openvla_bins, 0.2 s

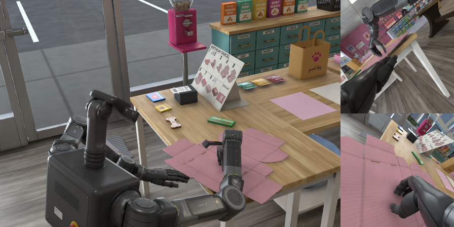R 228 226 1669, 5 89 45, -9 -44 89, 28, tips 15 24 124, 21 66 124, 4 68 125, -12 71 122, -28 73 110. L -14 335 1617, 38 80 46, -91 41 5, 29, tips 56 -104 74, 27 -143 96, 4 -153 102, -17 -143 99, -40 -123 86. Base. Camera 1738, -5 -89 -45

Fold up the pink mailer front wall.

128 128 128 128 128 128 35 128 128 128 128 128 128 128 128 128 128 128 128 128 128 128 129 120 124 128 126 129 79 128 128 128 128 128 128 128 128 128 128 127 127 128 128 128 128 128 128
